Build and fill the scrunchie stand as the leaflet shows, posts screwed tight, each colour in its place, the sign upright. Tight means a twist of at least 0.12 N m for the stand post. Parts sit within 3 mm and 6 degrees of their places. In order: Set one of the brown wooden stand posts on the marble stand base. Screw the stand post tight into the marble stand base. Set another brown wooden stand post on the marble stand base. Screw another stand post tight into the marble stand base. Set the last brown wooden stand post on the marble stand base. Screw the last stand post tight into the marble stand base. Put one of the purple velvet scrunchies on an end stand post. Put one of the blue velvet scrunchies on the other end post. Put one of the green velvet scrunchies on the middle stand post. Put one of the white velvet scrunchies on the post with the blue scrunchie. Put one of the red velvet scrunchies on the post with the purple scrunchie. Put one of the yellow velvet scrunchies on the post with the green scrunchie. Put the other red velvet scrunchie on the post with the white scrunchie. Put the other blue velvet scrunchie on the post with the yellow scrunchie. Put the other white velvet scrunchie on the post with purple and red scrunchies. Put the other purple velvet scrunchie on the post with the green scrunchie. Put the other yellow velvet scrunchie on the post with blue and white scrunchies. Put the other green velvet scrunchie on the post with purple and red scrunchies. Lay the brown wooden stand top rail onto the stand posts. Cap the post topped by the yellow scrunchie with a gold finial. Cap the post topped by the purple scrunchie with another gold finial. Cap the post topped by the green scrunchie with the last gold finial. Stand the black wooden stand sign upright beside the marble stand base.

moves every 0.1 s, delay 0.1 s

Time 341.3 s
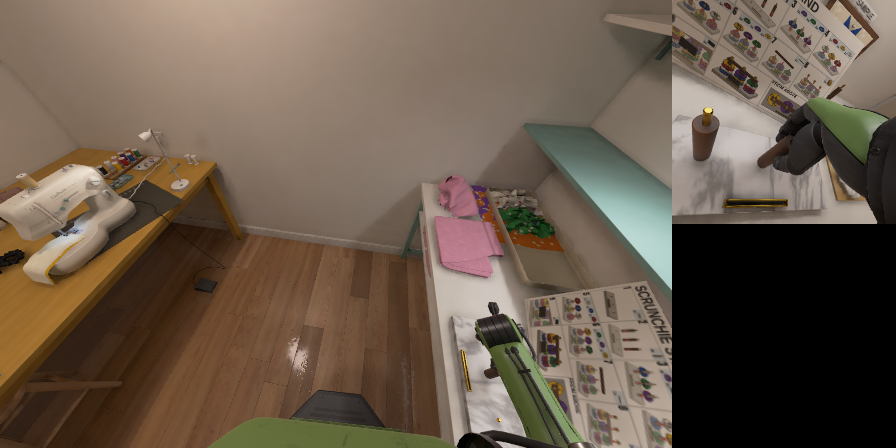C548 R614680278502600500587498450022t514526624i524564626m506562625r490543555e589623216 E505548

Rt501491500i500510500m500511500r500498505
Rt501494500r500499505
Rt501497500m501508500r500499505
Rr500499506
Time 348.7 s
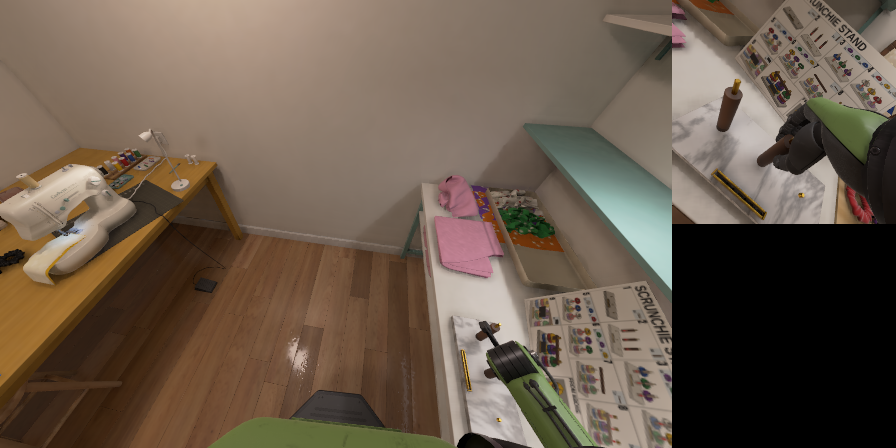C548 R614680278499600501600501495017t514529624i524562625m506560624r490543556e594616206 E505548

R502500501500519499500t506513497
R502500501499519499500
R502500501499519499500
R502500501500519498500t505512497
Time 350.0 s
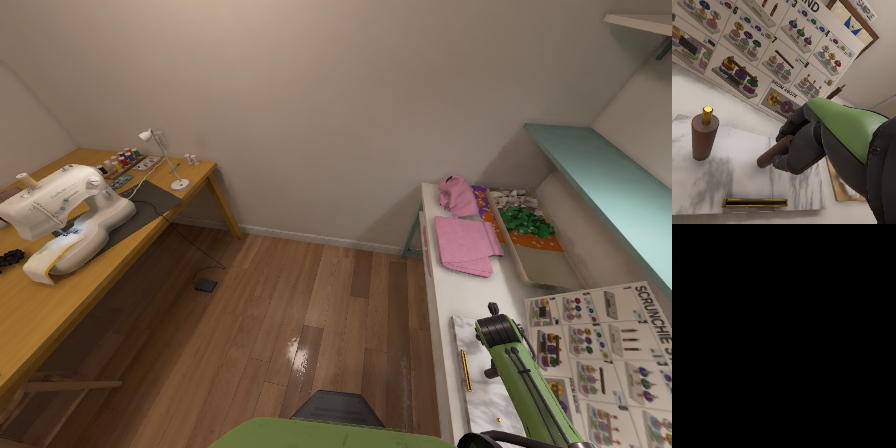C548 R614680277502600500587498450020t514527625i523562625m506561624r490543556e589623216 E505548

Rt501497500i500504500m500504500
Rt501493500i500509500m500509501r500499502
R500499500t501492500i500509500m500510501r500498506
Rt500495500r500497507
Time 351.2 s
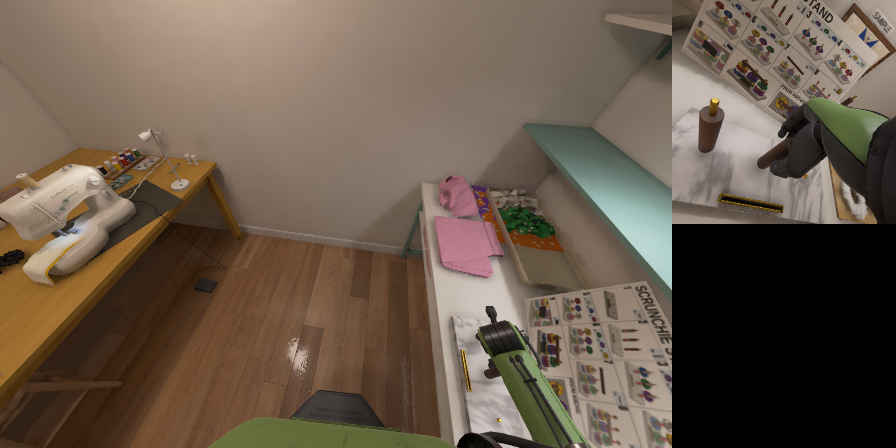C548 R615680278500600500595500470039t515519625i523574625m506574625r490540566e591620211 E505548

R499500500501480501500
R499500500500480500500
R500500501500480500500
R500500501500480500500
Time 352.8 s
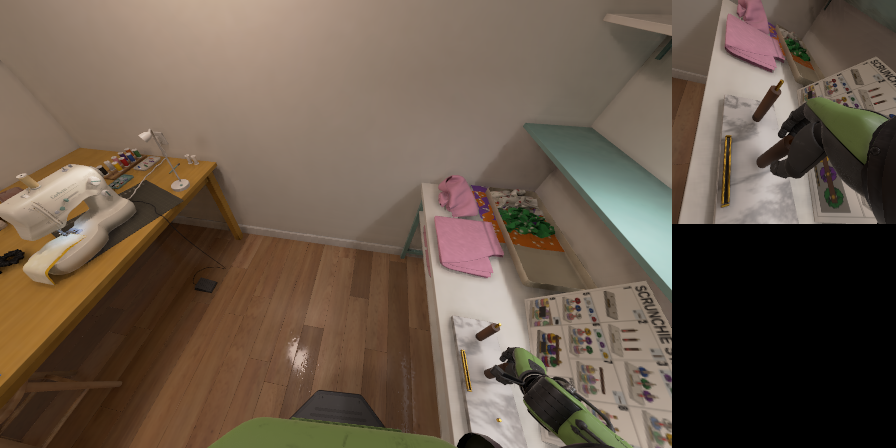C548 R614680278500600501564499577039t515519625i523574625m506574625r490540566e612590198 E505548

R500500500500480501500
R500500500500480501500
R500500500500480500500
R500500500500480500500
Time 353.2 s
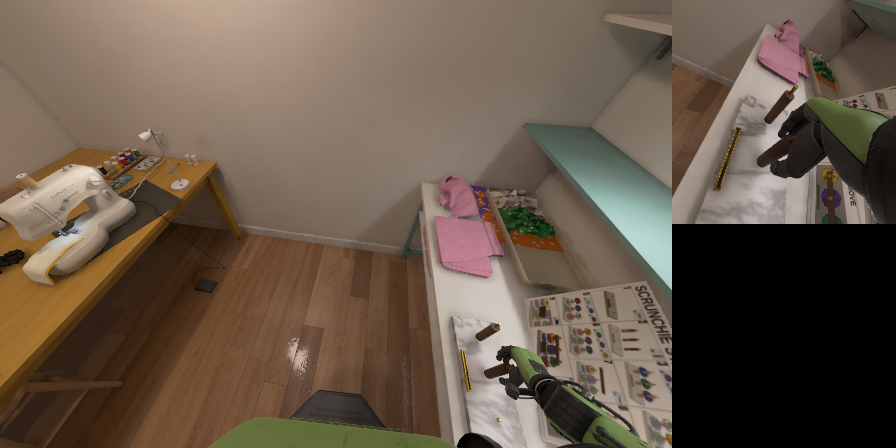C548 R614680278499600501538500592039t515519625i523574625m506574625r490540566e617583201 E505548

R500500500501481500500
R500500500502481500500
R500499500502483499500
R500499500502487499500
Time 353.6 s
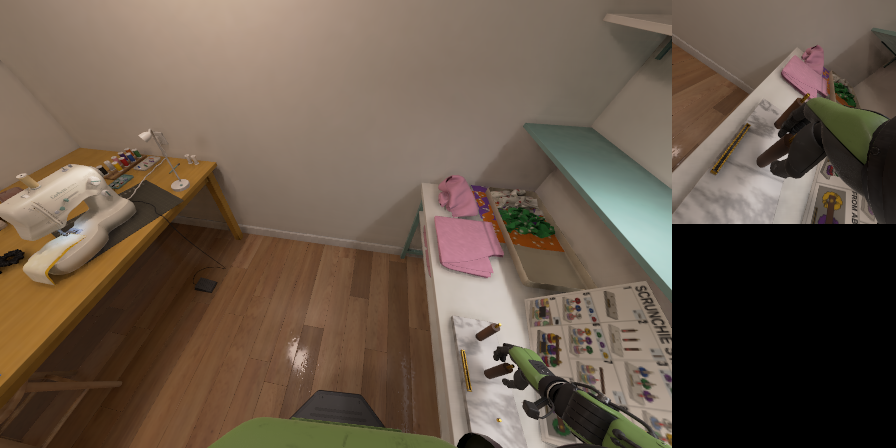C548 R614680278499600502511498599039t515519625i523574625m506574625r490540566e619579203 E505548

R499500500501492499500
hold
hold
R500500500
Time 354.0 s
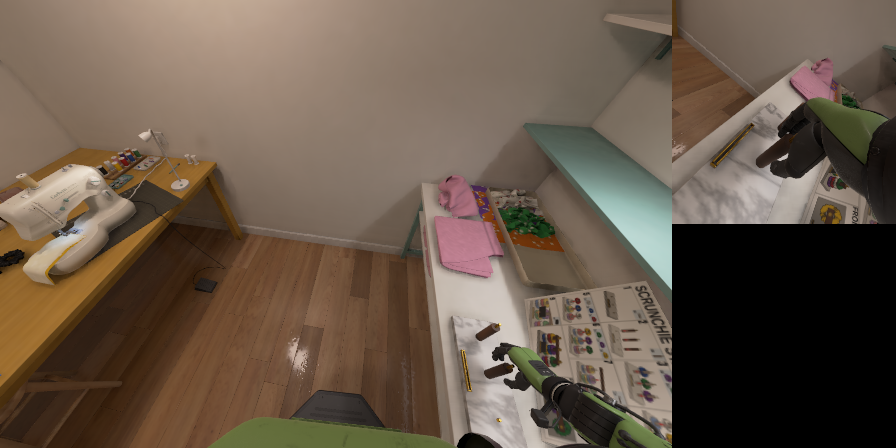C548 R614680278500600504504496600039t515519625i523574625m506574625r490540566e619578203 E505548

hold
Rt500509500i500491500m500492500
Rt500506499i500498500m500498500
Rt501520495i499491498m500491497r500500498
Rt500505500i500495500m500495500r500500501
Rt500496501i500496500m500496501r500500501
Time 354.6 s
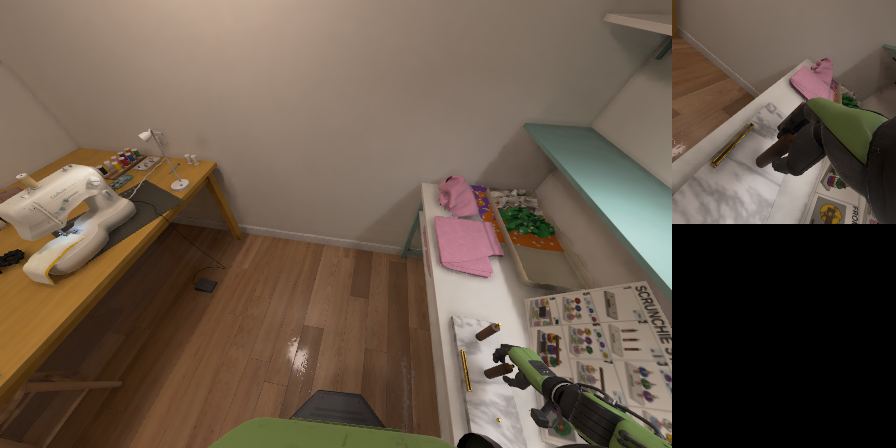C548 R614680277500600503504497600023t515529623i523567625m506567624r490540565e619578203 E505548

Ri501498501m500498502
Rt501505498i500497499m500498499
Rt502525493i499489497m500490496r500500497
Rt504538484i497483493m499484492
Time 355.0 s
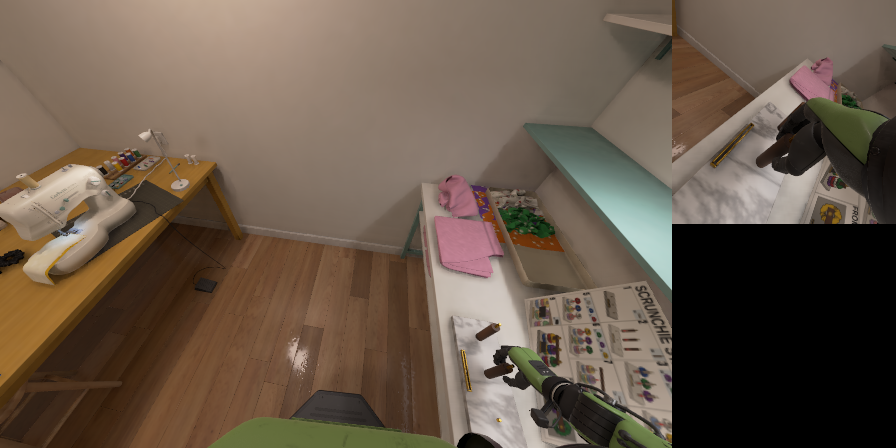C548 R614680277500600503504497600021t515528624i524563625m506563625r490540566e619578203 E505548

Rt504536484i497483493r500500497
R500499501500502501500t504532486i497482493m500490495r500500497
R500499502499505501500t503527489i498483494m500492497r500500497
R499499502499509500500t503524491i499487496m501494498
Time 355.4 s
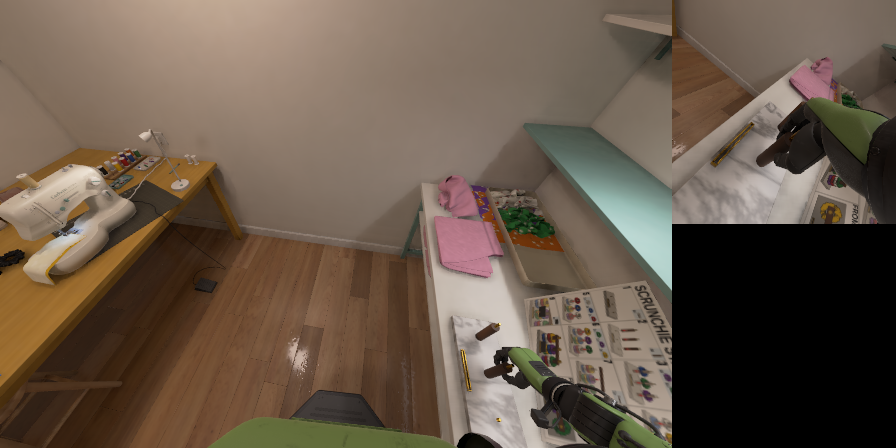C548 R614680277499600503507497600014t515532623i523563625m506558623r490540562e619578204 E505548

R499500502499514500500t502519494i499489497m500496499r500500497
R499500502499518501500t503515496i498492498m500499500
R499500502499519501500t504511497i498494498m500501500r500501497
R500500501499519500500t505508498i498496499m500502501
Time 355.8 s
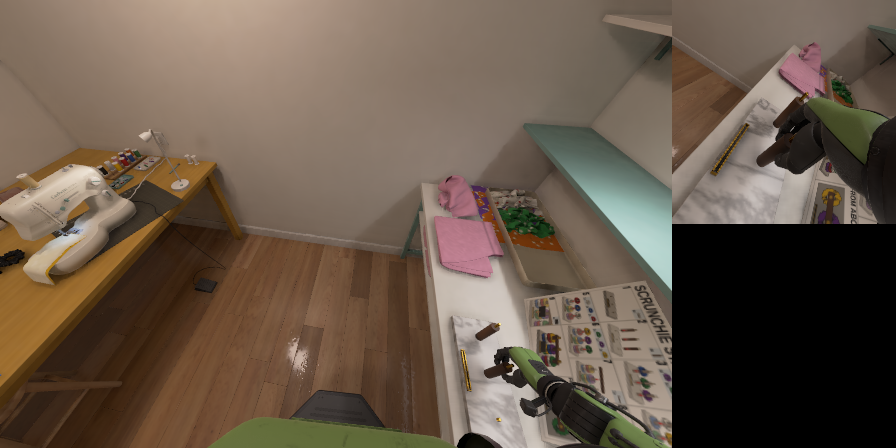C548 R614680278499600501528499596015t513531624i524562625m506559623r490540559e617581202 E505548

R500500501500519500500t505507498i499497499m501503501r500501498
R500500501500519500500r500501499
R500500502500519500500t504510498i499496499m500499500r500501499
R500500502501519500500t504514497i499494499m500497499r500501499
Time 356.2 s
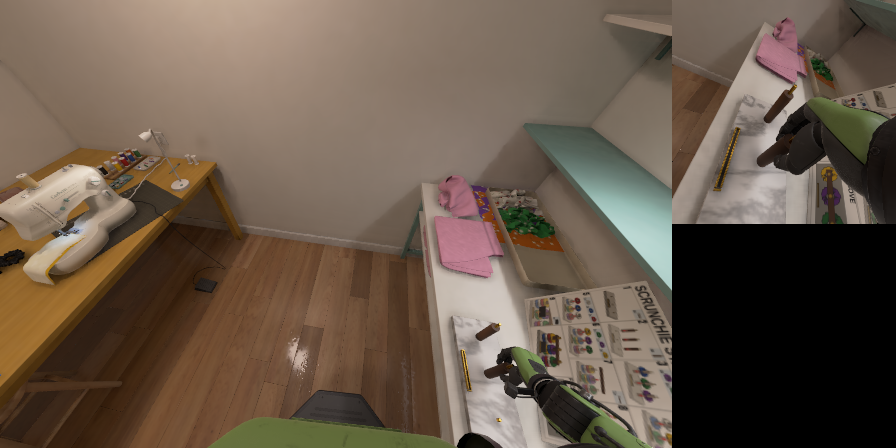C548 R614680278499600501552500585018t514529624i523563625m506562624r490542557e614587199 E505548

R500500502500519500500t504516495i499493498m500496498
R500500502500519500500
R500500502500519500500t505514496i499494498m500499499r500501500
R500500502500519500500t505513497i499495498
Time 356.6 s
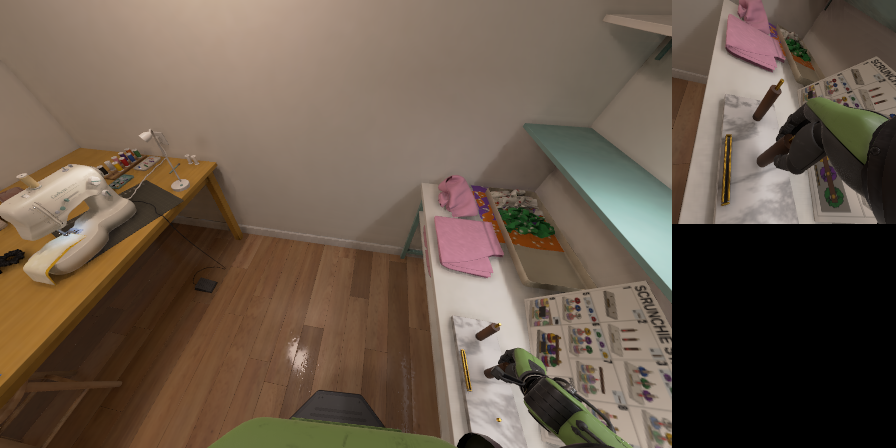C548 R614680278500600501574499568016t513529624i523562625m506559623r490543556e608595197 E505548

R500499502500519500500
R501499502500519500500t506514496
R501500502500520500500
R501500503500520500500t506515496
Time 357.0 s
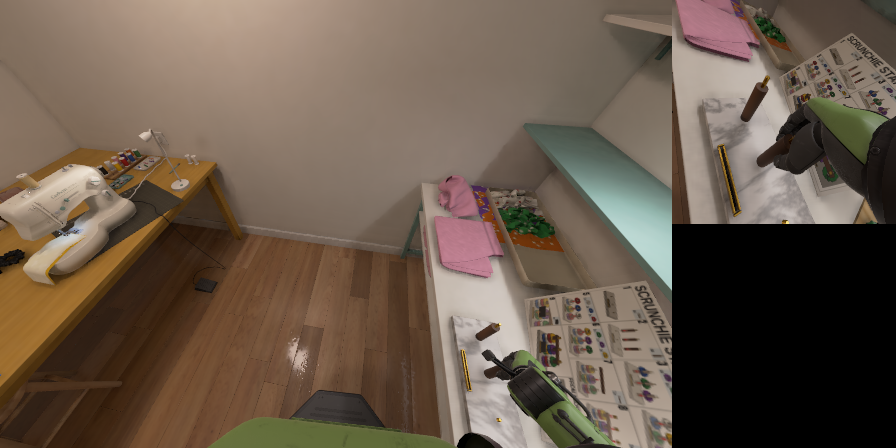C548 R614680278500600501589500545017t514529624i523562625m506560623r490543556e603604198 E505548

R501500503500519500500i499494498
R501499503500519500500t506517495i499493498m500498500
R501499503500519500500
R501499503500519500500
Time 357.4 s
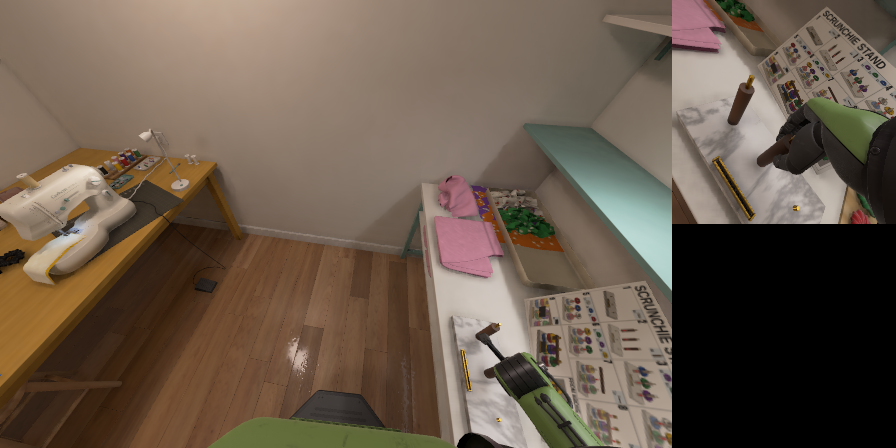C548 R614680278499600501598501518017t514529624i523562625m506559623r490543556e598611202 E505548

R501499503500519500500t506516495i499494498
R501499503500519500500t506515496m500499500
R502499503500519500500i499495499m499500500
R502499503501519499500t506514496
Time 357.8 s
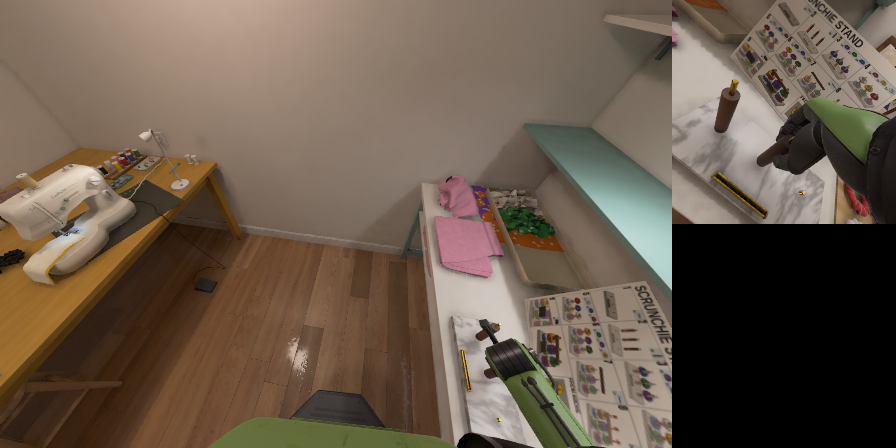C548 R614680277499600501600501491017t514529624i523562625m506559624r490543556e593617207 E505548

R502499503500519499500
R502500502500519499500t506513497i500496499m500501500
R502500502500520499500t506512497
R502500502500517499500i500497499
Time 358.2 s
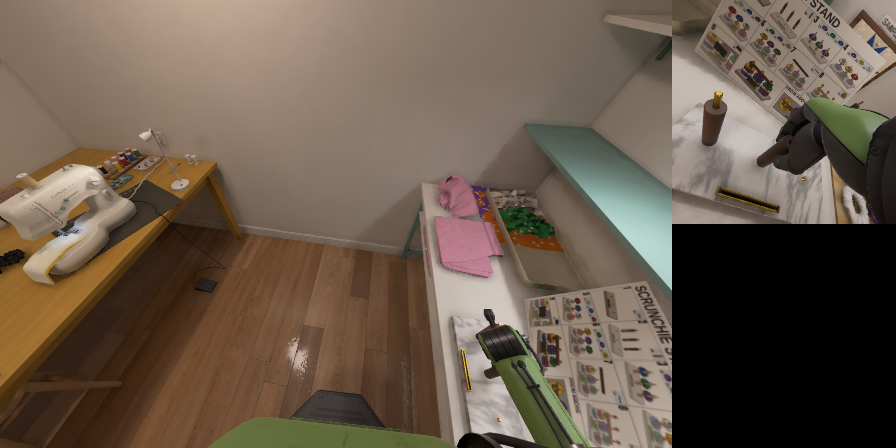C548 R614680277501600501593500464017t514529624i523562625m505560624r490543556e590621213 E505548

R502500502500513499500t506511497
R502500501500508499500
R502500501t506513497m500499500
Rt505514496i499496498m500498499
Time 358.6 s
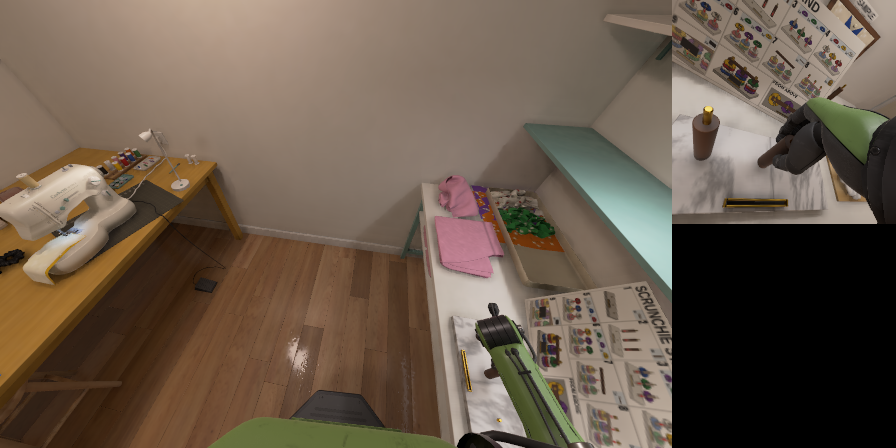C548 R614680277502600500586499450018t515529624i523562625m506561624r490543556e589623216 E505548

Rt505515496m500497499
hold
Rt502508499i500498500m500499500
Rt500499500i500500501m500501500
